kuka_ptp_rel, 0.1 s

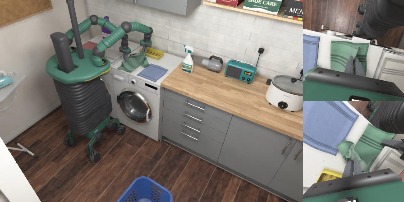R joints 42 48 32 79 -10 63 -59, 545 -329 1007, 0 26 -97, -71 68 18, 6. L joints -26 59 40 77 -41 61 73, 408 -200 941, 0 3 -100, 0 100 3, 7. Torso joints 701. Base. Camera -1198 -1541 2205, 64 40 -66, 54 -84 1

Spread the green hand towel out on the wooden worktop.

R: PTP_REL {A1 0.26, A2 0.37, A3 0.39, A4 0.22, A5 -0.51, A6 -0.41, A7 0.25}
R: GRIP(5.7)
L: PTP_REL {A1 0.30, A2 0.55, A3 0.53, A4 0.10, A5 -0.87, A6 -0.11, A7 0.48}
L: GRIP(8.1)
SET_torso({t1 9.4})
